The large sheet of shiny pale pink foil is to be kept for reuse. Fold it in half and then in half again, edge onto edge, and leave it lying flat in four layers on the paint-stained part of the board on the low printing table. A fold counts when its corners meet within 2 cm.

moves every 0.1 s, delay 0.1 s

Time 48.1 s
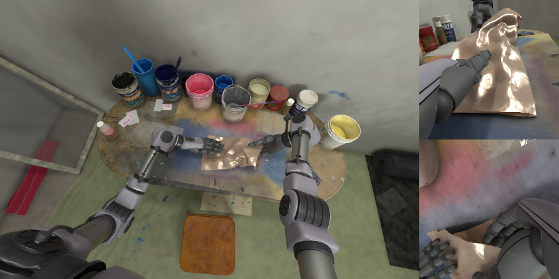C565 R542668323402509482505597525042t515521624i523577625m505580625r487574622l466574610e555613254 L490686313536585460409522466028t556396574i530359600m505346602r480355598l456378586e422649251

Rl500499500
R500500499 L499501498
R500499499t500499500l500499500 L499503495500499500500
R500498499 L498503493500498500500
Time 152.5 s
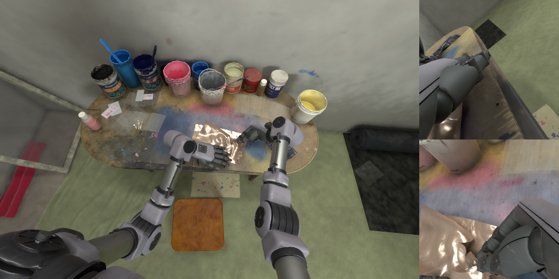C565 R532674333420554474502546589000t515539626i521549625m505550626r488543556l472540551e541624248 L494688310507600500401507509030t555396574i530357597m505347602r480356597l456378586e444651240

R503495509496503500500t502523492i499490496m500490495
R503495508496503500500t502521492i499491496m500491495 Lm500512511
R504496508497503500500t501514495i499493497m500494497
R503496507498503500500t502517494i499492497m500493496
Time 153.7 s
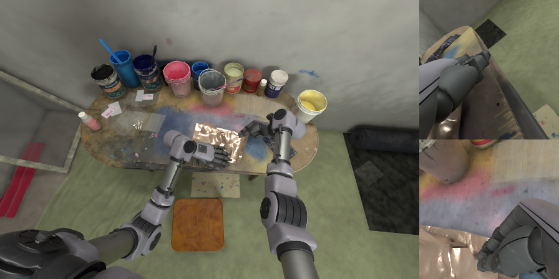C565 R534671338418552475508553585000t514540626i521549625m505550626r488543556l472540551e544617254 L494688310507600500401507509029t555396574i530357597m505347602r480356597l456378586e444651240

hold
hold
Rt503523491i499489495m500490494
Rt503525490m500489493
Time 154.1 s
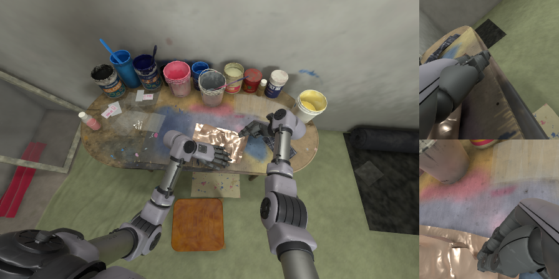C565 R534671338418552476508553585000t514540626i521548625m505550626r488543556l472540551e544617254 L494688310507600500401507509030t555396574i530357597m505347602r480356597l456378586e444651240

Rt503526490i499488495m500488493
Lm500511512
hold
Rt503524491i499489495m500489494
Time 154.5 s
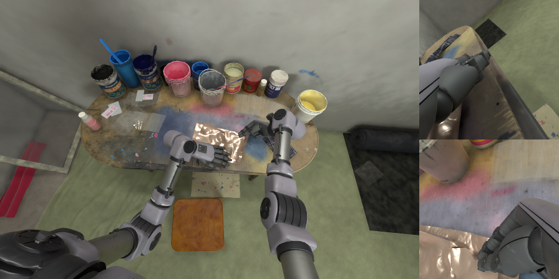C565 R534671338418552476508553585000t514541626i521549625m505550626r488543556l472540551e544617253 L494688310507600500401507509030t555396574i530357597m505346602r480356597l456378586e444651240

Rt502520493i499491496m500491495 Lm500511511
Rt502515495i499494497m500493496 Lm500512511
hold
Rt502516495i499492497 Lm500511510
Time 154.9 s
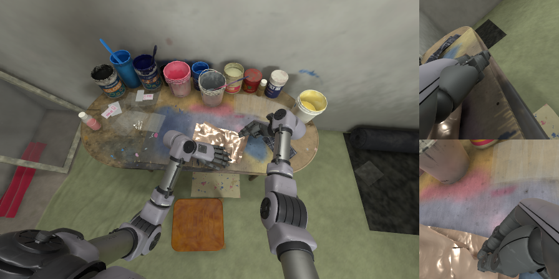C565 R534671338418552475508553585000t514540626i521550625m505550626r488543556l472540551e544617254 L494688310507600500401507509030t555396574i530357597m505347602r480356597l456378586e444651240

Rt502518494i499490497m500492496 L497495499
R500500500t502520493i499489496m500491495 L496479499
Rt503522492i499489496m500490495 L492464503500501501500
Rt502516495i499493497m500493496 L486454509500500498500m500497498
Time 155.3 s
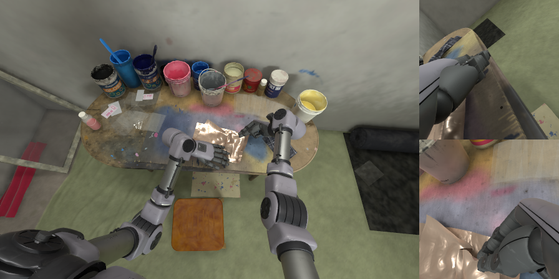C565 R534671338418552475508553585000t514540626i521549625m505550626r488543556l472540551e544617254 L493682310505600500401505509025t555396574i530357597m505357611r480356597l456378586e445651240

Rt502515495 L481457516498499496500m500492492
L480468521496497496500m500491491
L485480520493494497500m500494493
L492491514489490498500
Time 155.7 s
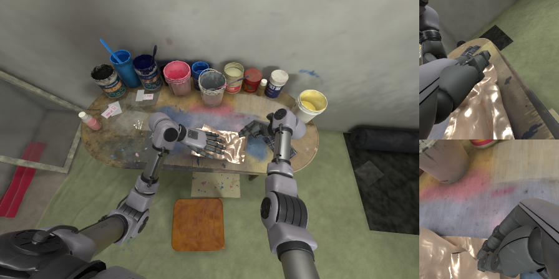C565 R534671338418552476508553585000t514541626i521550625m505550626r488543556l472540551e544617254 L486666317510599497401510506028t555396574i530357597m505349604r480356597l456378586e433650251

Rm500493497 L496497510487488498500
L496498510487487499500
L494497513487487499500
L493497517487487499500
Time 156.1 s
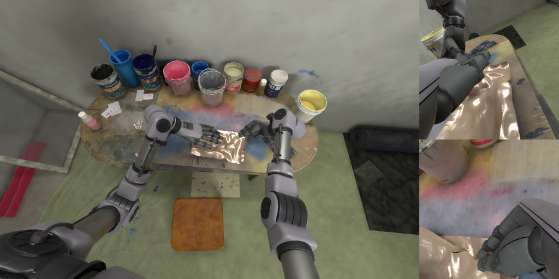C565 R534671338418552475508553585000t514541626i521550625m505550626r488543556l472540551e544617254 L484665321514597481402512486029t555396574i530357597m505347602r480356597l456378586e425647259

L492497518487487499500
L492497518487487498500
L492497517487488498500
L492497517487488499500
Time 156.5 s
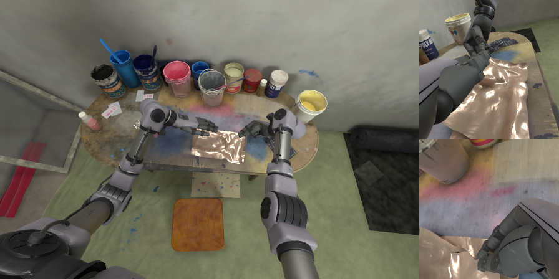C565 R534671338418552475508553585000t514541626i521550625m505550626r488543556l472540551e544617254 L481663328521591465406509466029t555396574i530357597m505347602r480356597l456378586e419644266

L492497518487487499500
L492498518487487499500
L492497517487487499500
L492497516487487499500
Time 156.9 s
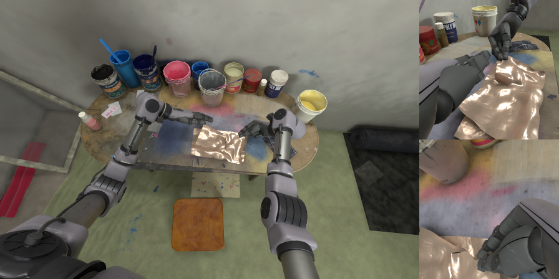C565 R534671338418552475508553585000t514541626i521550625m505550626r488543556l472540551e544617254 L478662335530583452414501448029t555396574i530357597m505347602r480356597l456378586e415640272

L492497517487487499500
L492498517487487499500
L492498517487487499500
L492498517487487499500
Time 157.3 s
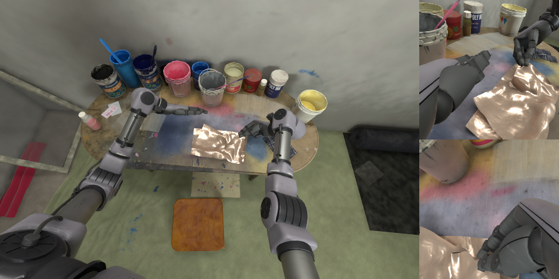C565 R534671338418552475508553585000t514541626i521550625m505550626r488543556l472540551e544617254 L475660342541572444426491434029t555396574i530357597m505347602r480356597l456378586e412637277

L492498516487487499500
L492497516487487499500
L491497516487487499500
L491498516487487499500
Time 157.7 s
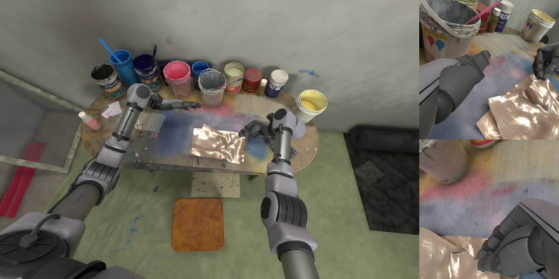C565 R534671338418552475508553585000t514541626i521550625m505550626r488543556l472540551e544617254 L472658349553560440439477424029t555396574i530357597m505347602r480356597l456378586e410633280

L492498516487488499500
L492498516488488499500
L493497514489489499500
L494498511491490499500
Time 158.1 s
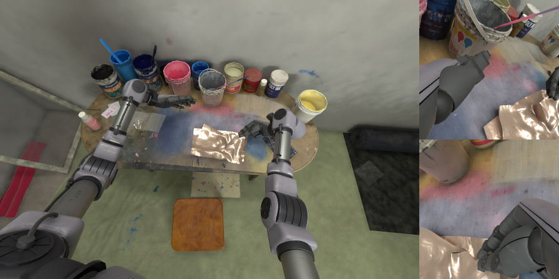C565 R534671338418552475508553585000t514541626i521550625m505550626r488543556l472540551e544617254 L469657355565548440453464420029t555396574i530357597m505347602r480356597l456378586e409630284

L496499507494494499500
L498500503497497500500
hold
hold
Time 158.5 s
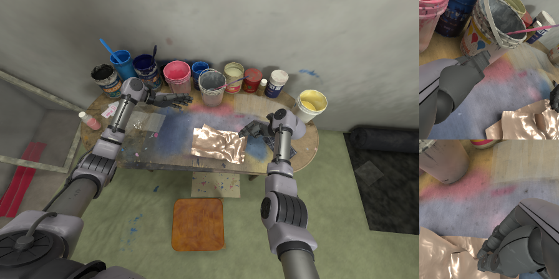C565 R534671338418552475508553585000t514541626i521550625m505550626r488543556l472540551e544617254 L468656358570542442459457420029t555396574i530357597m505347602r480356597l456378586e409629285

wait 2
Lt503502502i500501502m500500501
Lt519518511i499509510m500506506r501507508l500501501
Lt522546529i497522519m500518515r505550524l505522515
Lt501575544i496530522m500534520r508592504l513562513
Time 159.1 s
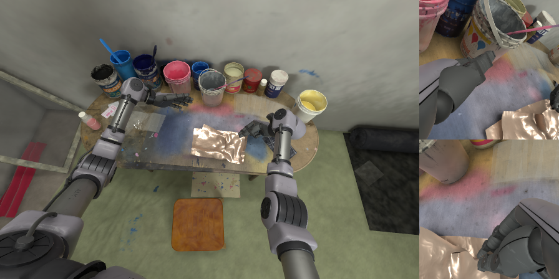C565 R534671338418552475508553585000t514541626i521550625m505550626r488543556l472540551e544617254 L468656358570542442459458419034t566405580i530362603m505350606r480360602l456379587e409629285

Lt458591541i497528517m500536517r508592465l516580482
Lt444573523m500526509r504555451l512559462
Lt456540506m500515503r501516466l504524462
Lt480520497
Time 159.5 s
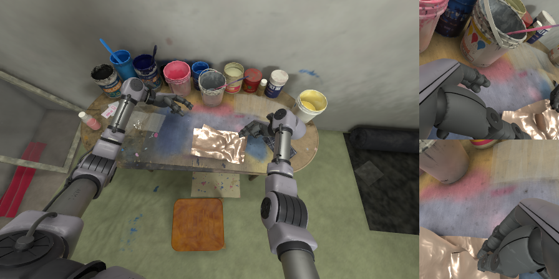C565 R534671338418552475508553585000t514541626i521550625m505550626r488543556l472540551e544617254 L468656358569542442459458419094t531500626i526393623m505389625r489460576l473461571e409629285

Lt489509497r500501494l500501493
Lr500499495
hold
hold
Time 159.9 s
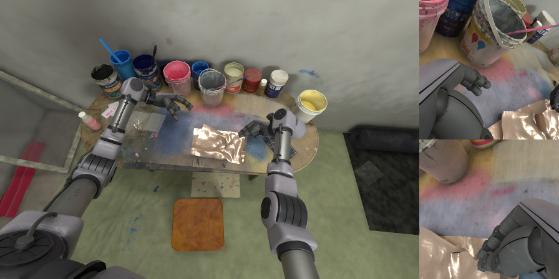C565 R534671338418552475508553585000t514541626i521550625m505550626r488543556l472540551e544617254 L468656358569542442459458419096t516512623i526394624m505393625r489460567l473463560e409629285

hold
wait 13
L503504502498500501500t500492502i499507502m500502500
L506507503496500503500t500488502i499510502m500506500
L509509504495500503500t500486501i499512501m500509500
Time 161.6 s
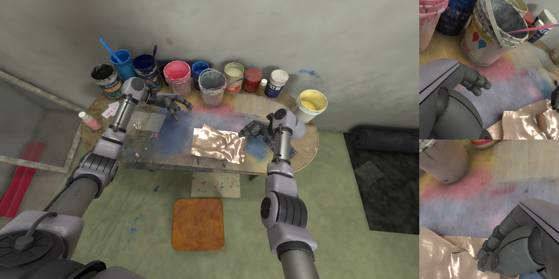C565 R534671338418552475508553585000t514541626i521550625m505550626r488543556l472540551e544617254 L469657358569542441459456420096t515509624i526397625m505394625r489460566l473463559e410629286

L509509504495500503500t500488500i499511500m500511500
L507509504495500503500t500489500i499510500m500511500
L507509504496499504500t500489500i499510500m500511500
L507510504496499504500t500489500i499510500m500511500
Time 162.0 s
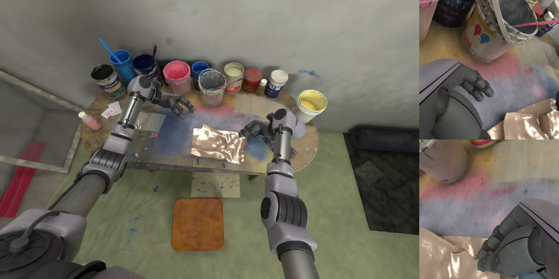C565 R534671338418552475508553585000t514541626i521550625m505550626r488543556l472540551e544617254 L472661360567541438461448424069t515493624i524412626m505408625r489460566l473463559e417628289

L508509504495500504500t500489500i499510500m500511500
L508509503495500504500t500489500i499510500m500511500
L508509502495500503500t500491500i499511500m500511500
L508509501496499503500t500491500m500511500
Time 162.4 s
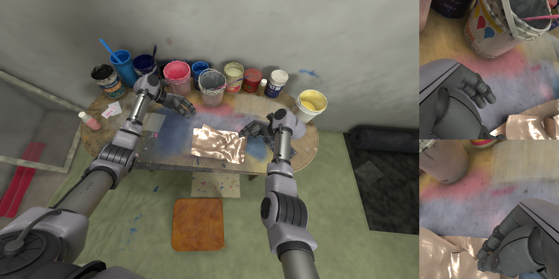C565 R534671338418552475508553585000t514541626i521550625m505550626r488543556l472540551e544617254 L475665361566540436465441427042t515480624i523424626m505421625r489460566l473463559e424627292

L508510501496499503500t500498500i499506500m500511500
L508509500497500502500t500497500i500504500m500505500
L509509500497500501500t500500499m500501500
L508508499497500502500t500493499i500505499m500502499r500500499
